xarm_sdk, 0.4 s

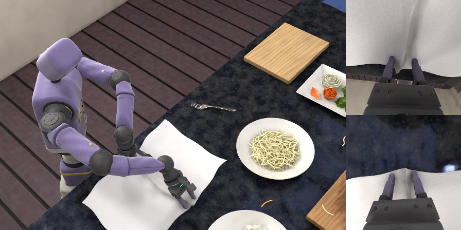R 490 -347 16, 42 -35 -84, -64 -76 0, 38. L 271 -162 13, 0 0 -100, -64 -76 0, 38. Camera 502 -1168 1440, -3 66 -75, 100 -3 -6
right.set_servo_cartesian([490.1, -346.6, 16.0, -179.8, -32.8, -40.2])
right.set_gripper_position(476)
left.set_servo_cartesian([270.6, -161.7, 13.4, -180.0, 0.0, -40.2])
left.set_gripper_position(477)

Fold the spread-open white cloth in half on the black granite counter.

right.set_servo_cartesian([483.1, -353.1, 14.8, -180.3, -32.5, -39.9])
right.set_gripper_position(281)
left.set_servo_cartesian([264.1, -168.0, 12.5, -179.9, 0.1, -40.1])
left.set_gripper_position(282)
